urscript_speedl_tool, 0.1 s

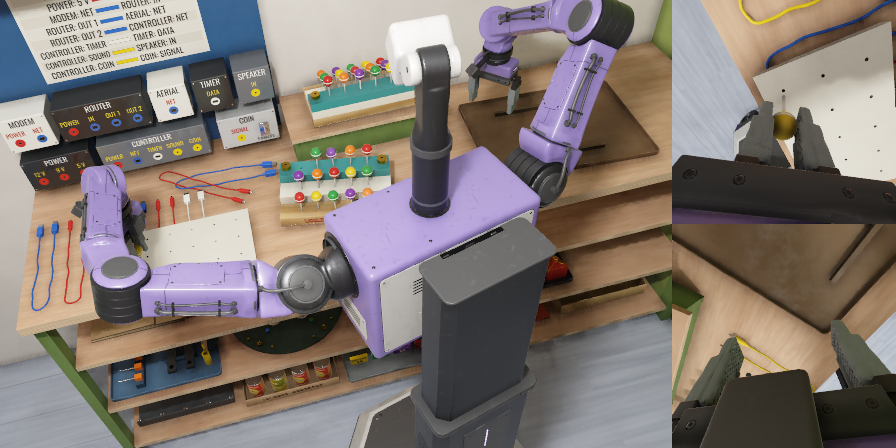R 298 988 1313, 0 100 0, 80 0 -60, 94. L -553 1052 942, 0 100 1, 34 -1 94, 24. Base. Camera 1159, -7 73 68, 100 9 0

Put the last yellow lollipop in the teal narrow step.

speedl(in_tool([0.000, 0.000, 0.000, 0.00, 0.00, 0.00]), a=5) # right
rq_move(0) # right
speedl(in_tool([0.000, 0.000, 0.000, 0.00, 0.00, 0.00]), a=5) # left
rq_move(205) # left
set_base([0.000, 0.000, 0.00])
